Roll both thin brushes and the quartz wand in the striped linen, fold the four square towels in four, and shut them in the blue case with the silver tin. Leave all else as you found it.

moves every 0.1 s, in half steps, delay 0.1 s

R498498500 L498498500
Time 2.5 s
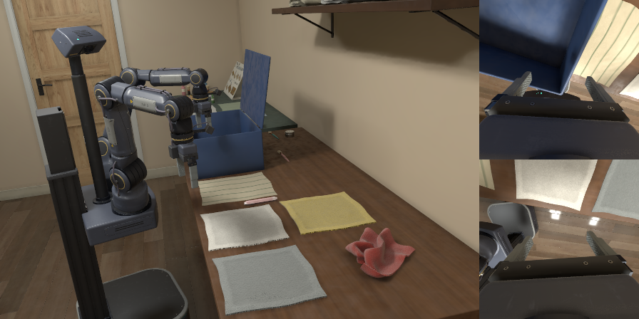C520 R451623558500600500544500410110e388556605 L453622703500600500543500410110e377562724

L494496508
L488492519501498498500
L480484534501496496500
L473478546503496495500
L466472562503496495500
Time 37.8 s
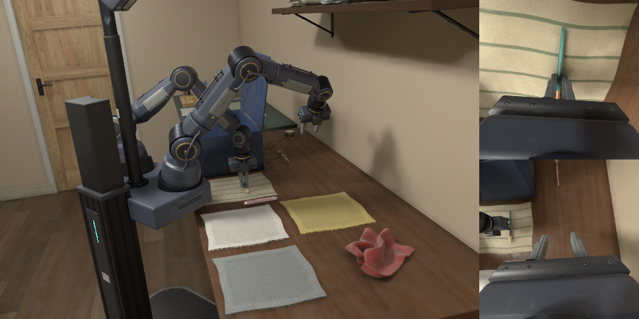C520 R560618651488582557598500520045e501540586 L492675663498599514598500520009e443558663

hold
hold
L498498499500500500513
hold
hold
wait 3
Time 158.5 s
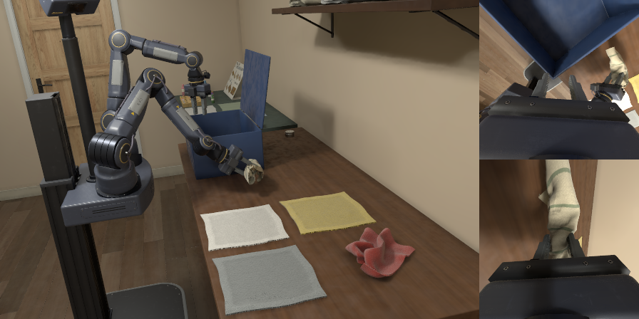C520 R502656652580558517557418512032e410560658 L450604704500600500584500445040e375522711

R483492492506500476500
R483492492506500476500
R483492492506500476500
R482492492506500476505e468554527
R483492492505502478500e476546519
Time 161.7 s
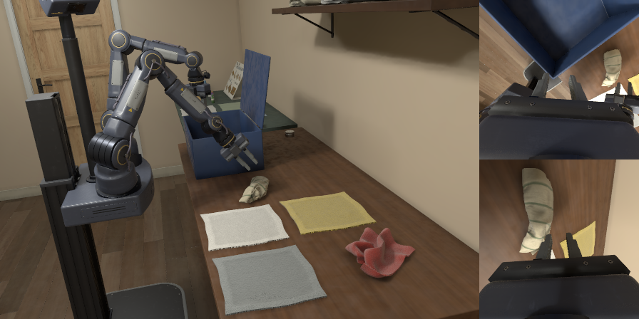C520 R503646641559581503581441503028e418539632 L450604704500600500584500445040e375522711

R502504475503518528500
R497512472504522526500
R497514472506526523500
R497514472507526521503
R496514470507526521500
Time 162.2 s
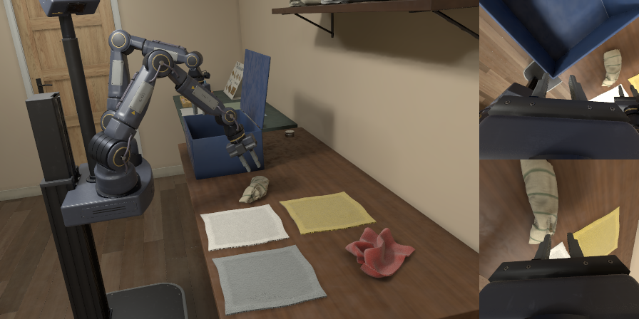C520 R504647635537593498592463486032e428538621 L450604704500600500584500445040e375522712

R496514470505526521500
R497514472506526523500
R496514474506526523503
R497512472505524521500
R496512474505524521500
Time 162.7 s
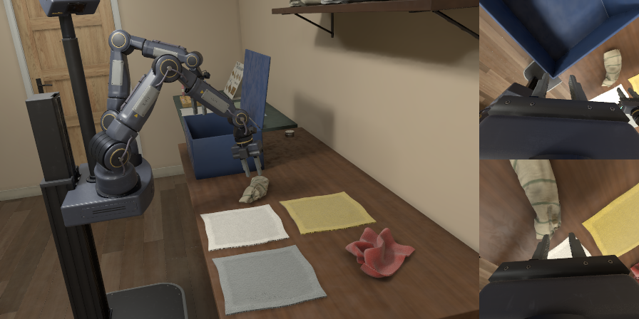C520 R504651628517598497591483463038e436542616 L450604704500600500584500445040e375522712

R497512478507522519500
R498510482506518515500
R498506484502514510500
R498502490501508506505
R497500495501504504500
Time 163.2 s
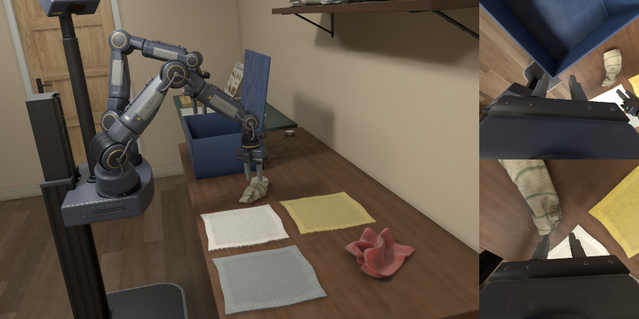C520 R503654623502600500584498446038e442546612 L450604703500600500584500445040e375522712

hold
R500498498500500500497
hold
R498498500
hold
hold
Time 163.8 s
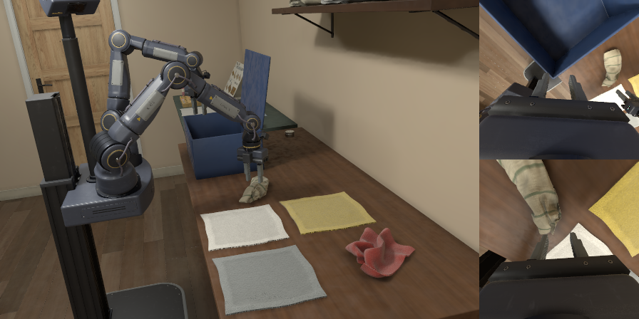C520 R503654622500600500583500445043e442547611 L450604703500600500584500445040e375522712

hold
hold
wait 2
R498502499500502500500
R495506497500506500495
R493510496500508500500
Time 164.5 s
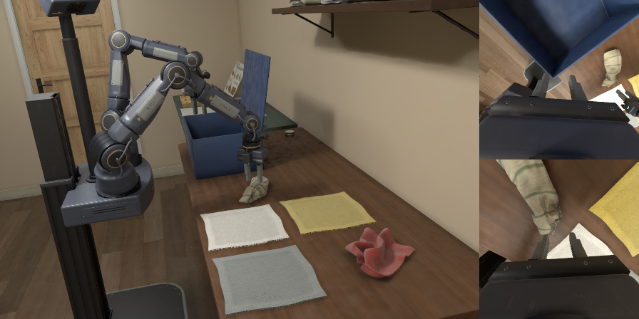C520 R503655622500600500583500444035e442547611 L450604703500600500584500445040e375522712

R488514495500510500495
R486518493500514500500
R486520493500516500495
R486520493500518500500
R484522494500518500495
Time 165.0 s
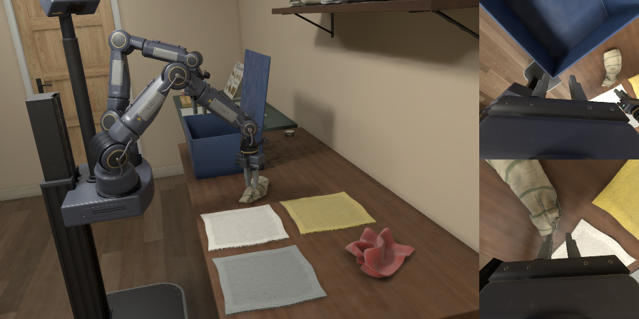C520 R500659621500600500576500435025e443548612 L450604703500600500584500445040e375522712

R484526496500518500500
R486532495500514500495
R491540496500510500500e514522513
R495544497e518528512
R496542499e517526510
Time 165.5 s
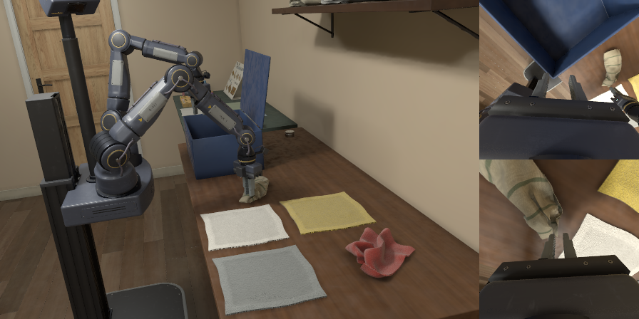C520 R498668620500600500567500426015e444551615 L450604703500600500584500445040e375522712

R498534499
R498526500
R498518500501500498503
R498508500
R498502499500500500500
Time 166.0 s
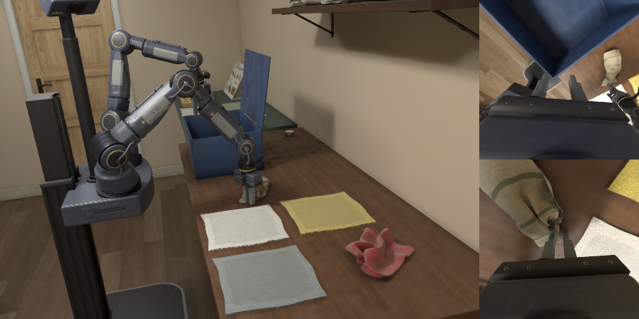C520 R497676620500600500567500426015e448556616 L450604703500600500584500445040e375522712

R500500498500500500497
hold
hold
hold
hold
